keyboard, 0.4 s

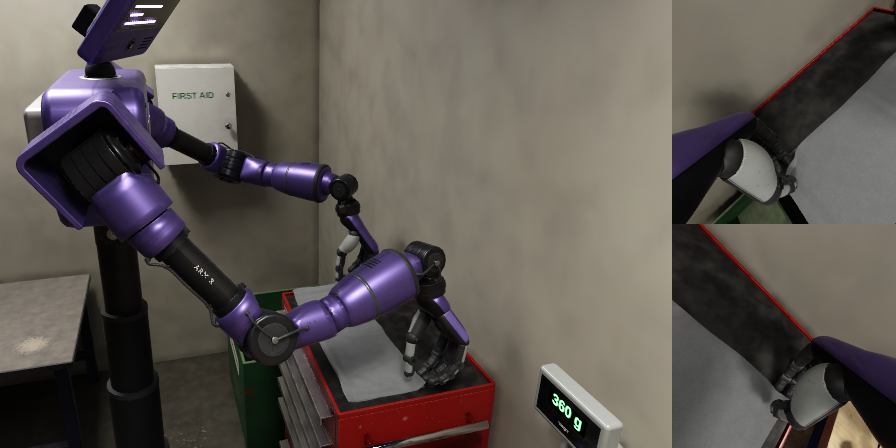R 242 951 1330, -39 88 -27, 85 45 27, 20, tips 26 59 217, 37 104 219, 7 105 219, -22 105 212, -48 109 191. L 49 942 1878, -43 89 -17, -89 -44 -8, 18, tips 26 -60 218, 37 -104 219, 7 -104 219, -22 -105 213, -48 -108 191. Camera 1049, 1 36 93, 100 -1 0

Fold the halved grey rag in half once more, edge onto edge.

R> a1 r1 w1 x1
